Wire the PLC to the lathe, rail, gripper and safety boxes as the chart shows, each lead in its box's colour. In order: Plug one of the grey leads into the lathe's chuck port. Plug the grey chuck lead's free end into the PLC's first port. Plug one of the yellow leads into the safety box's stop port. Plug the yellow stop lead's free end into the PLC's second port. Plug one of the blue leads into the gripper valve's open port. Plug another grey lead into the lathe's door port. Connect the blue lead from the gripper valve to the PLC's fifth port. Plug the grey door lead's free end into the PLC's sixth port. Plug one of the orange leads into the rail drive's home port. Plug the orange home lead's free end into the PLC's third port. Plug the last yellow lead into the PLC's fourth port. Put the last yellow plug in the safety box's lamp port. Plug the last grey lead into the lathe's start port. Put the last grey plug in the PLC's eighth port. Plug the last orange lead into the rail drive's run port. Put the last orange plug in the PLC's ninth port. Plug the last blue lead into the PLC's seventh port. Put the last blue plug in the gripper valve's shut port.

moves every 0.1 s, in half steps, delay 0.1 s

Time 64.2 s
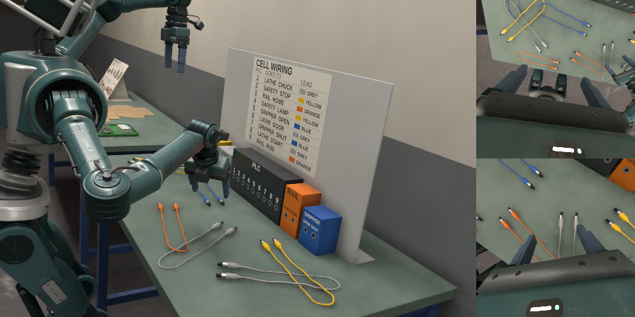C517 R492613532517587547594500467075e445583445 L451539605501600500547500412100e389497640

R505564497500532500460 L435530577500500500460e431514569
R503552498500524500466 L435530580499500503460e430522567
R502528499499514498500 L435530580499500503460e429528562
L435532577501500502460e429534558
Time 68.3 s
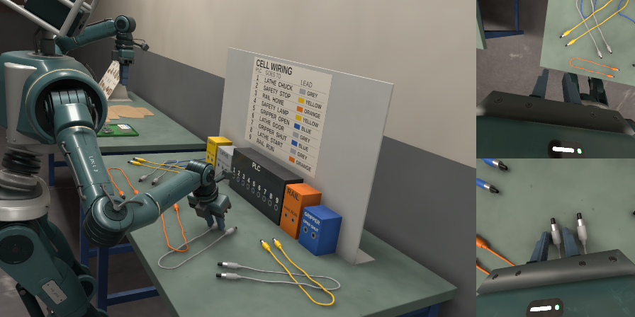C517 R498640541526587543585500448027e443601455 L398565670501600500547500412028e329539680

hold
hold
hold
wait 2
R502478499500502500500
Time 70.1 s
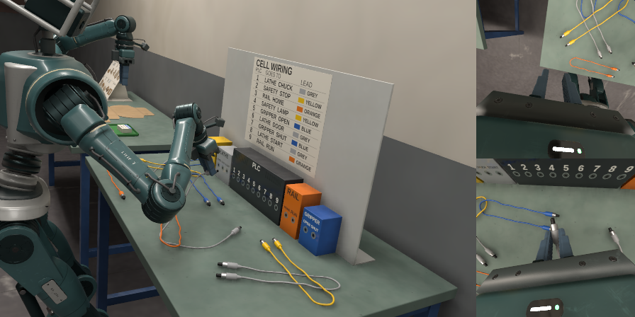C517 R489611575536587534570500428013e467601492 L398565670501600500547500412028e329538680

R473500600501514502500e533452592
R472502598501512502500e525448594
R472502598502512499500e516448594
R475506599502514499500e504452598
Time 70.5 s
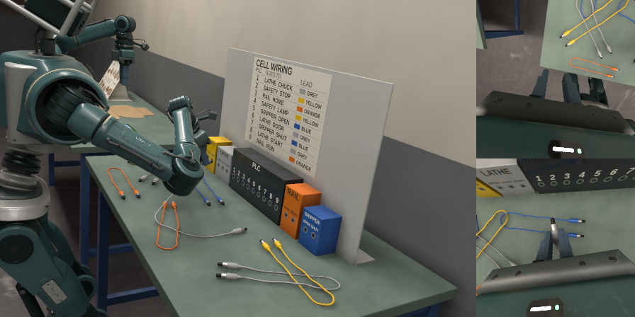C517 R483611598539587530561499421013e475590512 L398565670501600500547500412028e329538680

R480512600501514502500e491462599
R490524597501514502500
R501538591503514501500
R514550575503512501500
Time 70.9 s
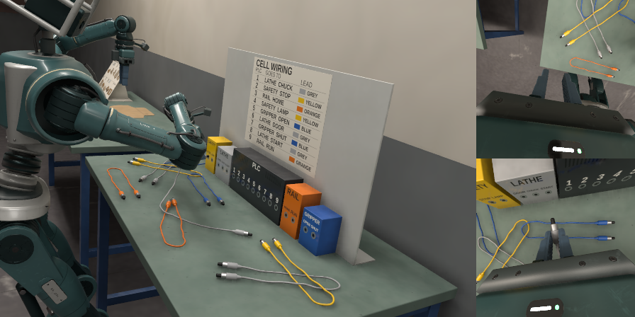C517 R479614620543587525552499415013e473582534 L398565670501600500547500412028e329538680

R523556554502508499500
R524548530
R519536514
R512520505501500502500
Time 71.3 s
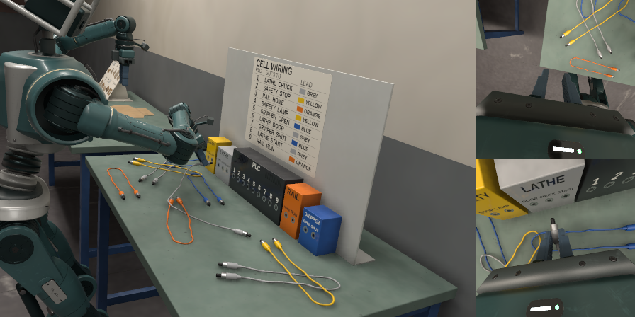C517 R483625632545586523546499411013e467584545 L398565670501600500547500412028e329539680

R503508501
R500502500
hold
hold
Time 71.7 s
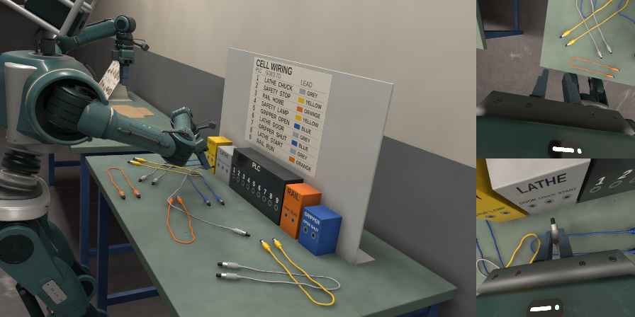C517 R484628633544587523546500411013e466585545 L398565670501600500547500412028e329539680

hold
hold
hold
hold
hold
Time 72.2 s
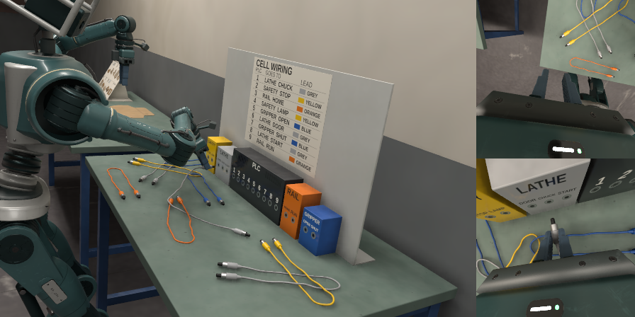C517 R484628633544587523546500411013e466585545 L398565670501600500547500412028e329539680

hold
hold
hold
hold
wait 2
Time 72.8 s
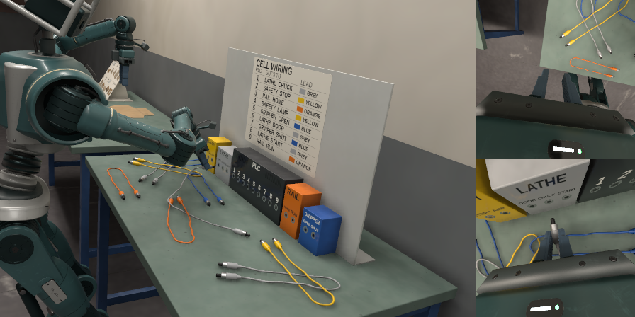C517 R484628633544587523546500411013e466585545 L398565670501600500547500412028e329539680

R510506506
R521512513
R525510516
R524502514
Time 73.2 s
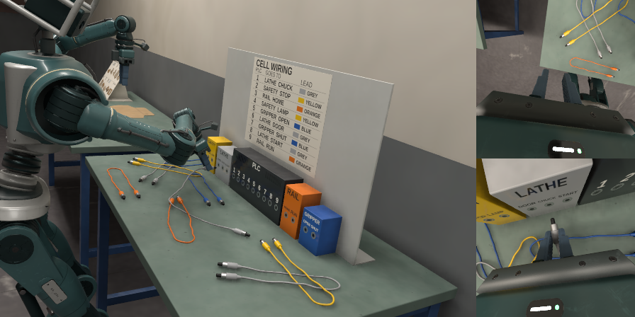C517 R487629634544587523546500411013e466585546 L398565670501600500547500412028e329539680

R520498512
R516500507
R513500507
R511500508
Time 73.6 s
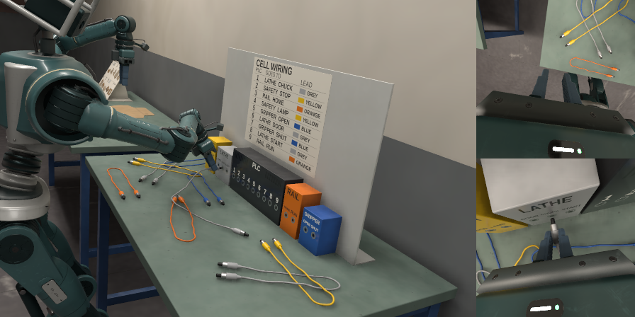C517 R491629637544587523546500411013e465584549 L398565670501600500547500412028e329539680

R507500505
hold
hold
hold
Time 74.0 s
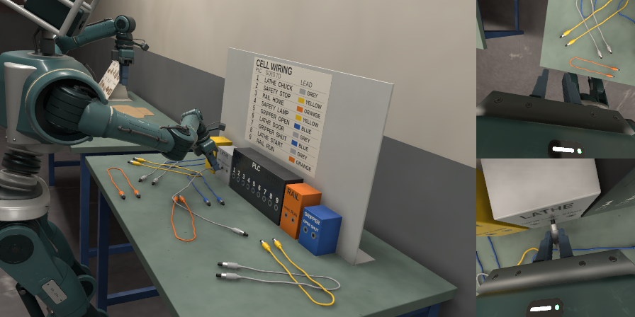C517 R492629637544587523546500411013e464583550 L398565669501600500547500412028e329539680

R507502505
R514500508
R518502511
R518502511
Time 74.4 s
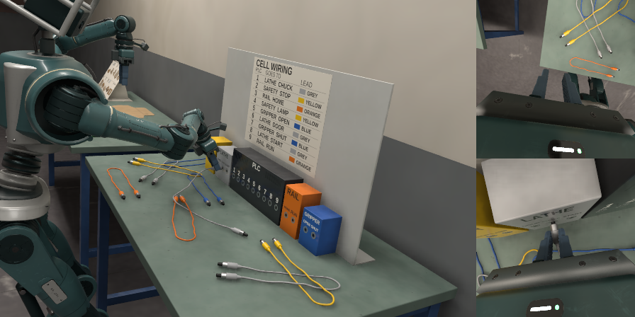C517 R493629638544587522546500411013e464582550 L398564669501600500547500412028e329539680

R517502509
R511502508502500499500
hold
hold
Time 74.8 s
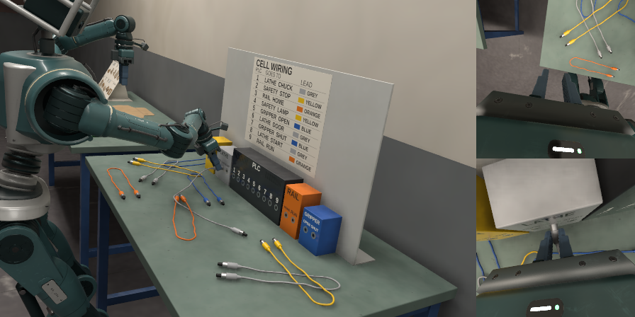C517 R494629638544587522546500411013e463582552 L398564669501600500547500412028e329539680

R504502503
R497502499
R495502498
hold
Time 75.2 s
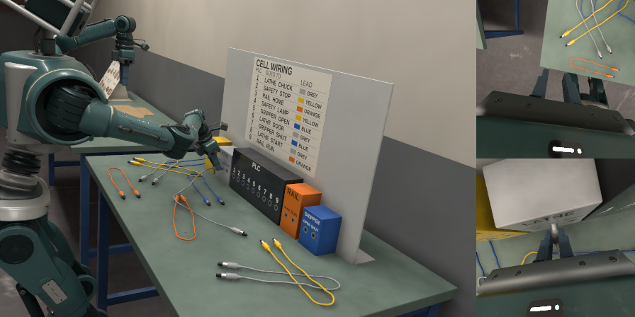C517 R494629638545587523546500411013e464582551 L398565670501600500547500412028e329539680

hold
hold
R500500500500500500500
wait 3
R500500500500500500515
hold
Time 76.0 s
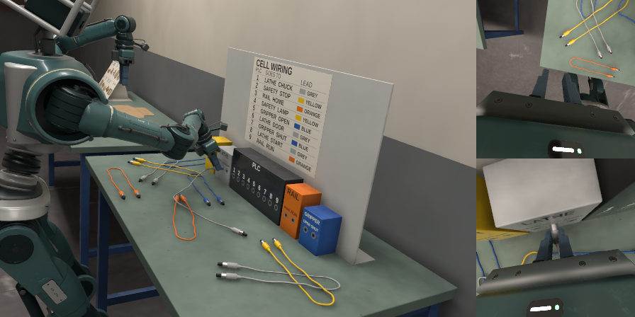C517 R494629638545586523546500411013e464582551 L398565670501600500547500412028e329539680

hold
hold
R499498498
R490476494498504501500
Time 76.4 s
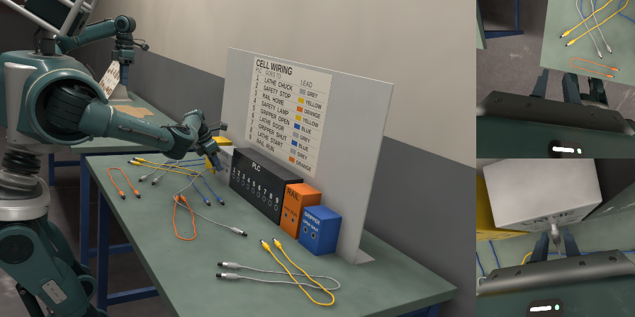C517 R494629638545586523546500411028e464582551 L398565670501600500547500412028e329539680

R482450485498508501500
R486442458500518500500
R499452425500528500500
R511470405500534500500e539490439
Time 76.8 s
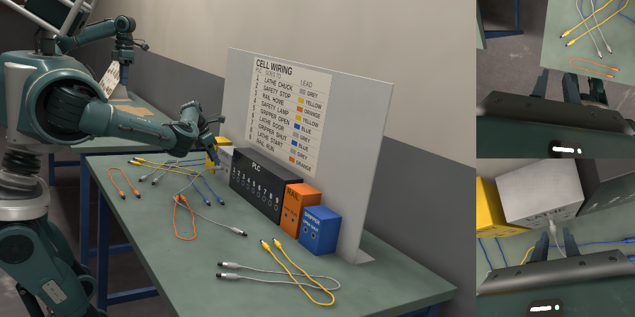C517 R492621634546586520539500408028e467580548 L398565670501600500547500412028e329539680

R517488394500536500500e541486429
R519496391500536500500e539480426
R519498391500536500500e535474423
R520502388498538501500e529476424
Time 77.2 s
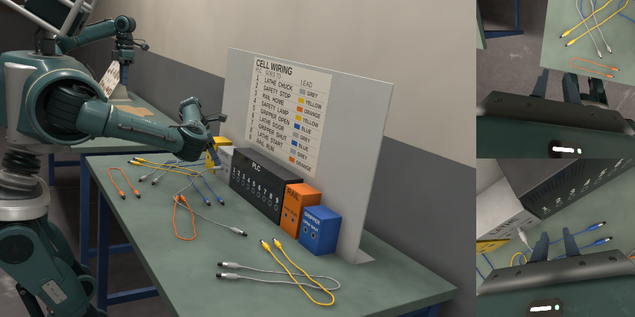C517 R495616612550586508515500401028e475577533 L398565670501600500547500412028e329539680

R520502388499538503500e523478426
R518502389499536503500e520472420
R518500389498536501500e515466425
R519500391498536501500e508480424
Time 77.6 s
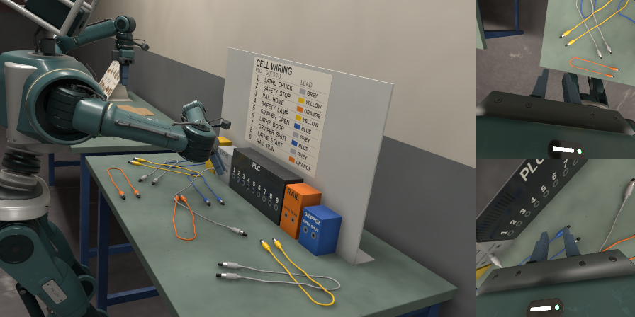C517 R498616590550587496490501400028e481571516 L398565670501600500547500412028e329539680

R517502392500536500500e504476425
R516508390500536500500e498480423
R516512393500536500500e492496424
R514526398498536501500e488508429
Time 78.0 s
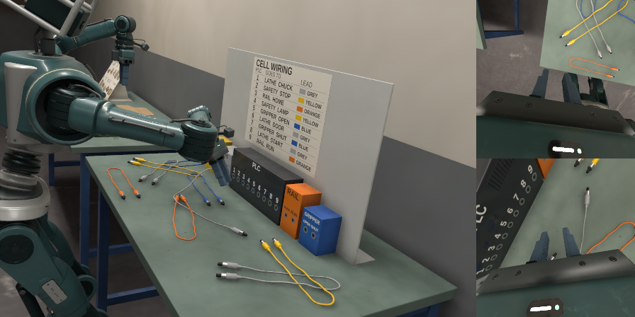C517 R503617563546587481461501408028e482566498 L398565670501600500547500412028e329538680

R513536404498534501500
R508538424500528500500
R506534449500520500500
R503520473498512501500
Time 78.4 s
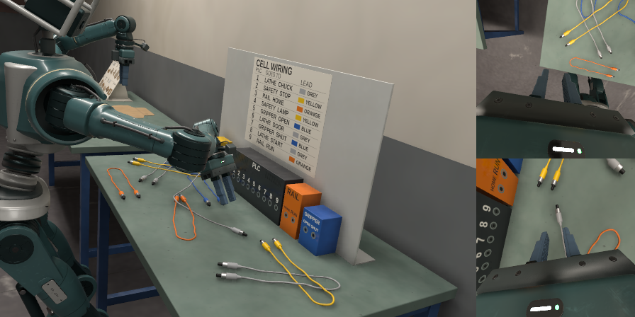C517 R506624543540587470439500420028e478569484 L398565670501600500547500412028e329539680

hold
hold
hold
hold
R512514493500496500500
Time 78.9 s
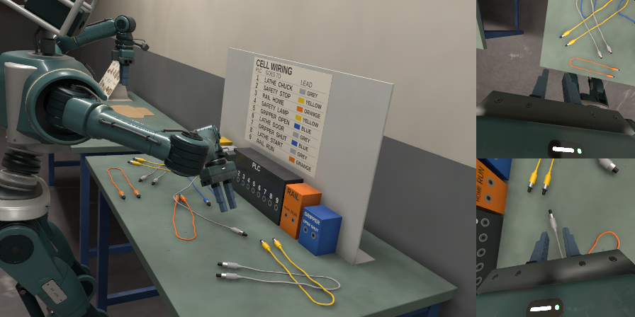C517 R506626540538587467435500424028e478570483 L398565670501600500547500412028e329539680

R524528486500494500500
R527538483500494500500
R525540484502492499500
R520540487
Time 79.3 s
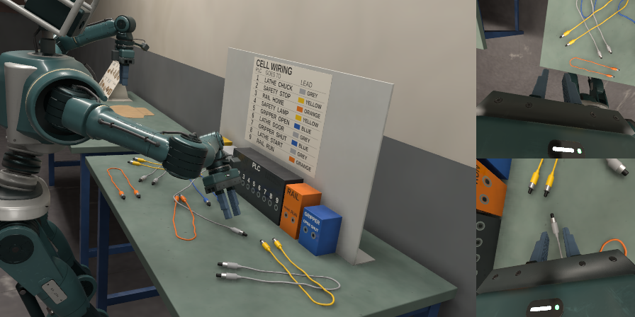C517 R510632537539587469438499422028e477571481 L398565670501600500547500412028e329539680

R513538490500496500500
R509530495
R503520498
R502510499
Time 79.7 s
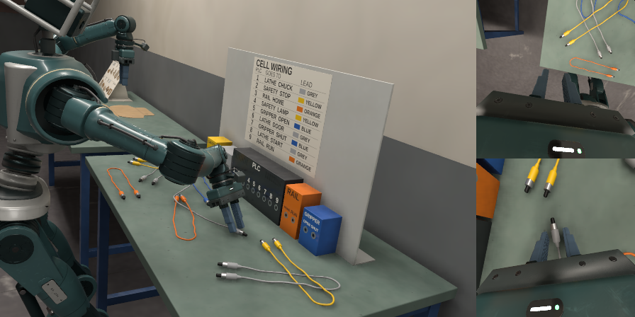C517 R513640535540587470441500419028e476574480 L398565670501600500547500412028e329539680

hold
hold
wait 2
R500502500500500500472
hold
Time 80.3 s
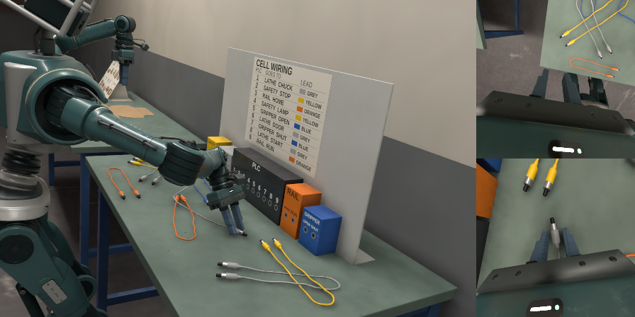C517 R513641535540587471441500419028e476574480 L398565670501600500547500412028e329539680

hold
hold
hold
hold
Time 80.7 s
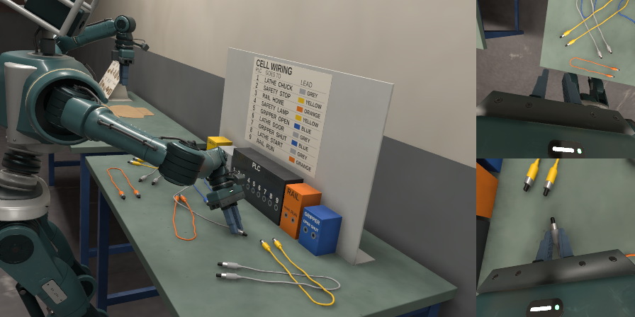C517 R514641535540587471441500419013e476574480 L398565670501600500547500412028e329539680

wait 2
R502478499500498500500
R500452500500494500500
R498426508500484500500e501466486
R495412519498474501500e503458489
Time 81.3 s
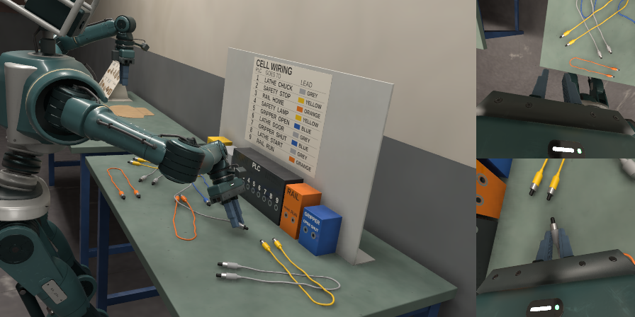C517 R513634535541587472444500417013e476572478 L398565670501600500547500412028e329539680

R489412538500468500500
R481422556500466500500
R474444576500468500500
R470462590498468501500
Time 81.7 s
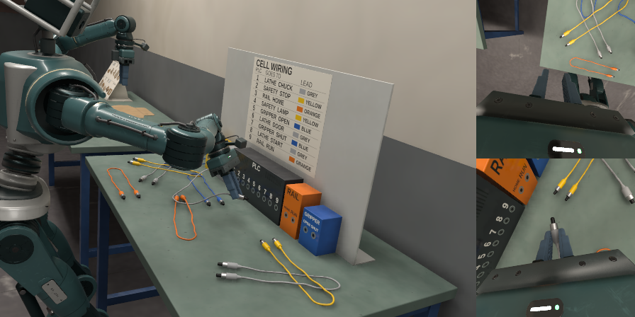C517 R510615545547587483466500406013e477565478 L398565670501600500547500412028e329539680

R468480598500466500500
R466494599500466500500e516494566
R464502600500466500500
R464502600500466500500
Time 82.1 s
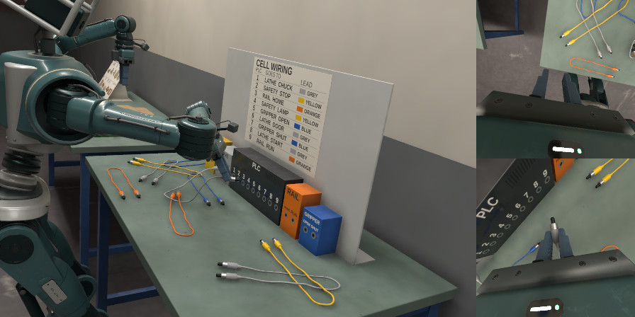C517 R503612567550587495491500400013e481563492 L398565670501600500547500412028e329539680

R464504600501466502500
R466506599501466502500
R468512598500466500500
R473518600502466499500
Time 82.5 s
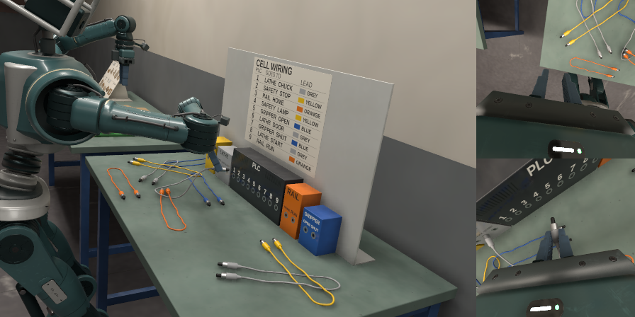C517 R495613589549587508517500401013e482564508 L398565670501600500547500412028e329538680

R486530597502466499500
R496544592500468500500
R509552570500474500500
R519552547503480501500e492518523
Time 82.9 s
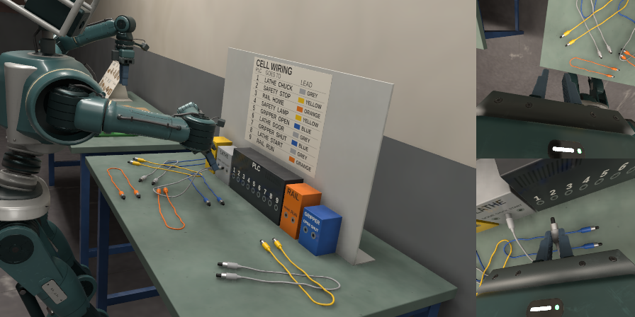C517 R492621610545587519540499409013e480567523 L398565670501600500547500412028e329539680

R524544526
R520530512500498500500
R511518503 L500500500
R504506500
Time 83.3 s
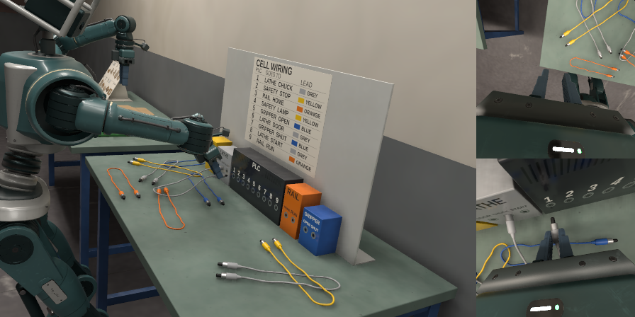C517 R496629615544587523546500411013e478571528 L398565670501600500547500412028e329539680

R502500499502500499500
hold
hold
hold
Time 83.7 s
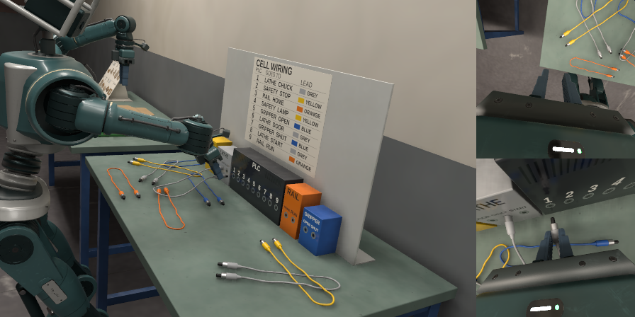C517 R497629615544587523546500411013e478571528 L398565670501600500547500412028e329539680

R514500504
R524500510498498501500
R522500511
R516498507
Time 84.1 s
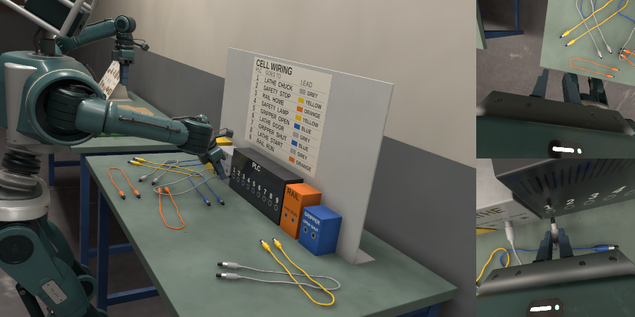C517 R500630616544587523547500412013e478571528 L398565670501600500547500412028e329539680

R513498507
R513500507
hold
hold
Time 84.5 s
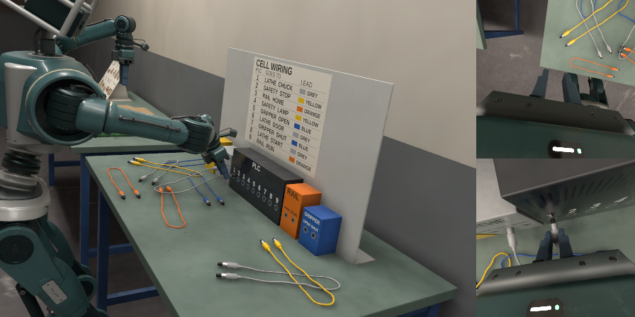C517 R502629618543587523547500412013e478571530 L398565670501600500547500412028e329539680

hold
R509500504
R516500507
R519500510
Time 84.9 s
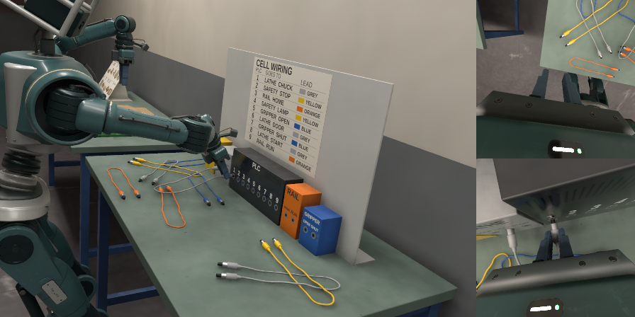C517 R503629618543587523547500412013e478571530 L398565669501600500547500412028e329539680

R518500508
R518500508
hold
hold
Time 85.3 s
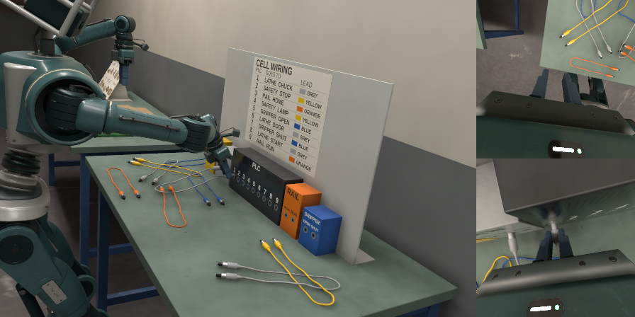C517 R504629619543588523547500412013e477571532 L398565669501600500547500412028e329539680

R504500500
R499500498
R496500497
hold
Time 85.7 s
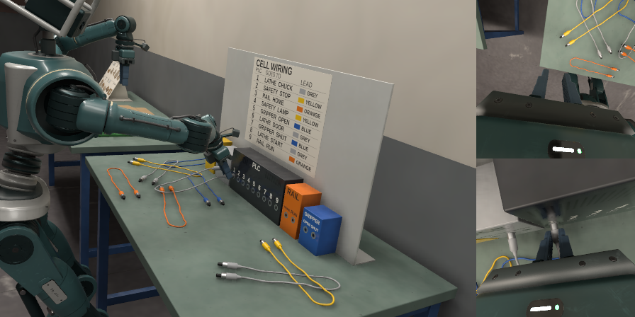C517 R504629619543587523547500412013e477571531 L398565670501600500547500412028e329539680

hold
R500498500
hold
hold
hold
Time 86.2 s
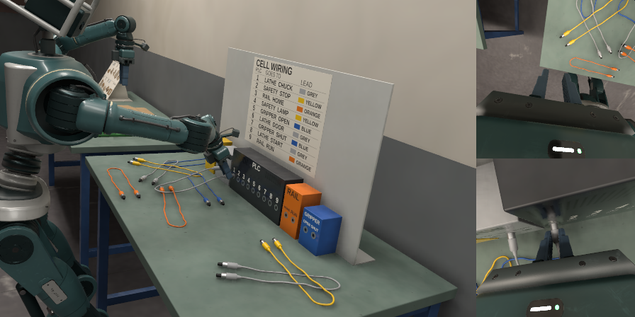C517 R504629619544587523547500412013e477571531 L398565670501600500547500412028e329539680

R499500498500500500515
hold
hold
R500500500
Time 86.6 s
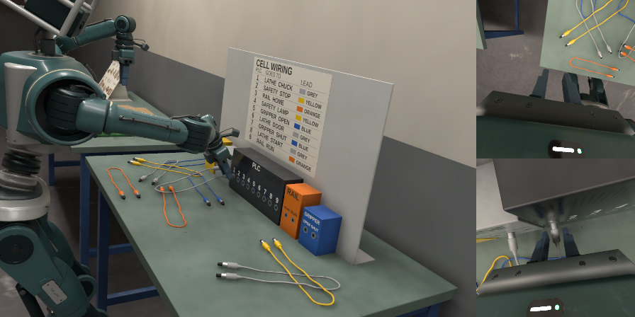C517 R504629619544587523547500412028e477571531 L398565670501600500547500412028e329539680

R496490497500498500500
R489462492500496500500
R489444476500488500500
R503444448500478500500
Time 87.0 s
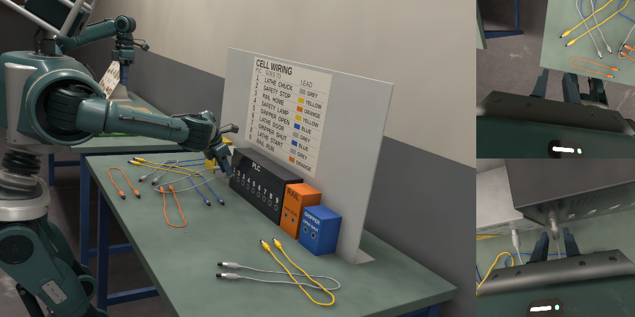C517 R503624617543587525550500413028e478569530 L398565670501600500547500412028e329539680

R519460423500470500500
R529480413501466502500
R536494409501466502500
R538500408498466501500
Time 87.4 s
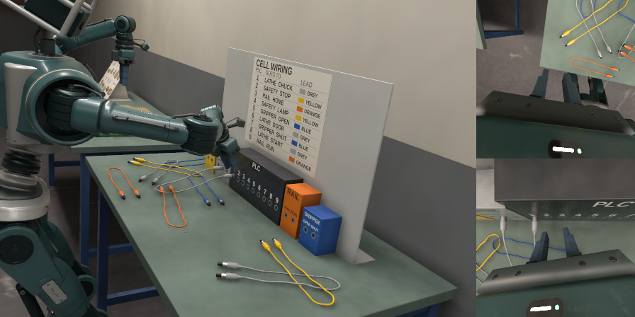C517 R507616600536587534568500427028e482565509 L398565670501600500547500412028e329539680

R536502409498466501500
R538500408500466500500
R537500406500466500500
R537500406498466501500e476490424
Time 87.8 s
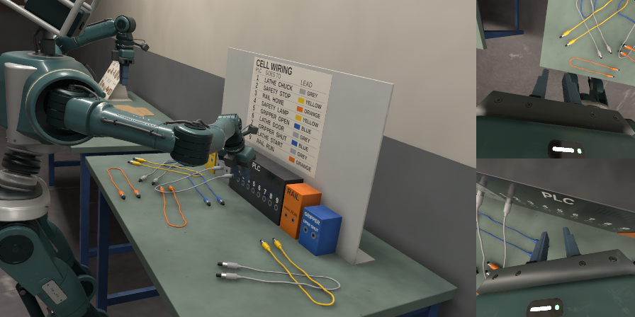C517 R516616580527587542585500447028e480565487 L398565670501600500547500412028e329539680

R538500408498466501500
R538498408500466500500
R535500407501466502500
R537500406500464500500
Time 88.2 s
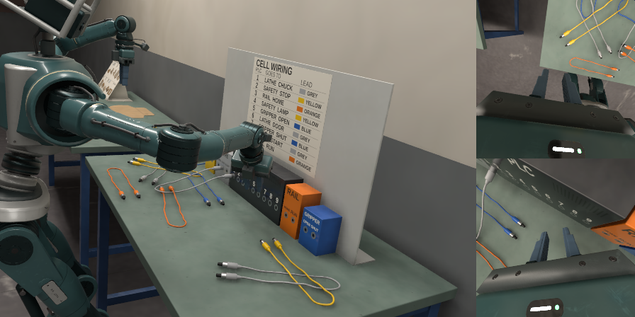C517 R524616559515587548595500470028e474564472 L398565670501600500547500412028e329539680

R537502406500464500500
R537500406500466500500
R535504407500466500500
R535510407500464500500
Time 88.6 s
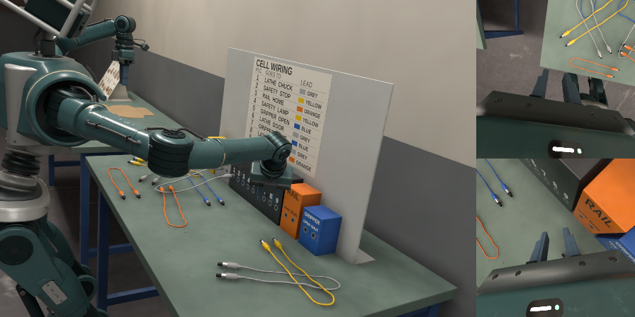C517 R533616538502586550600500496028e471565466 L398565670501600500547500412028e329539680

R534518410499466498500
R534530413499466498500
R528538423498470501500
R519538444498476501500
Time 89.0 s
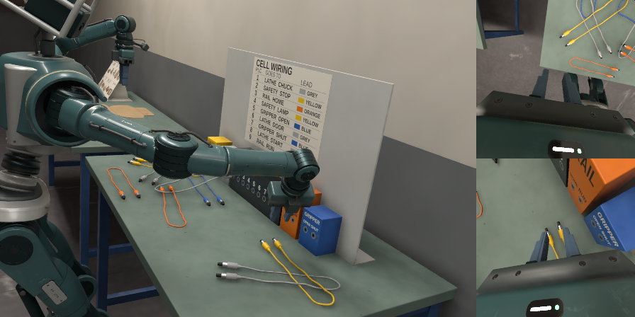C517 R540621518489586549598500521028e473567470 L398565670501600500547500412028e329539680

R511528466499484498500
R506514485
hold
hold
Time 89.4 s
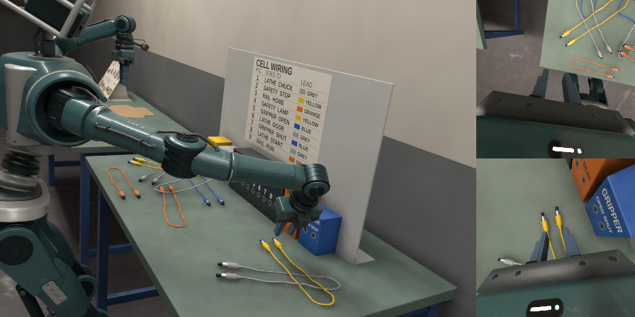C517 R542626511485586548595500530028e476569478 L398565670501600500547500412028e329539680

hold
hold
hold
R498502524
R497508548500502500500
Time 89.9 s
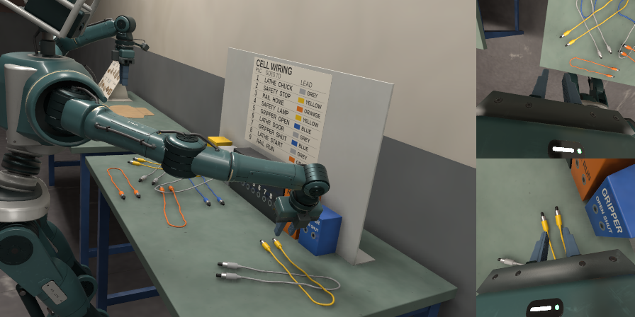C517 R542626512485587548595500530028e476569478 L398565670501600500547500412028e329539680

R497522548500504500500
R498538538500504500500
R498548522
R498552505
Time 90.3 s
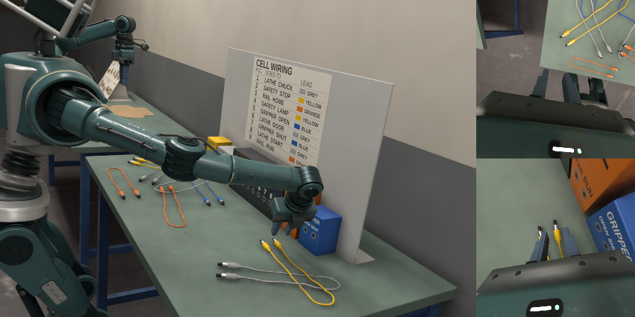C517 R542632522486587548596500528028e476572480 L398565670501600500547500412028e329539680

R500542500
R502530499
R500516500
hold
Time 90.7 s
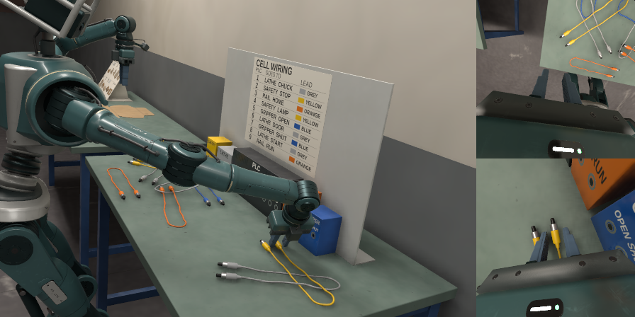C517 R541641522486587548596500528028e477576483 L398565670501600500547500412028e329539680

hold
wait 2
R500500500500500500472
hold
hold
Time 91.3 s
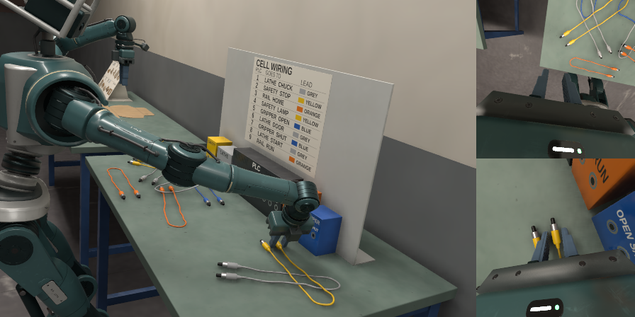C517 R541641522486587548596500528024e477576483 L398565670501600500547500412028e329539680

hold
hold
hold
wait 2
R502474499500502500500
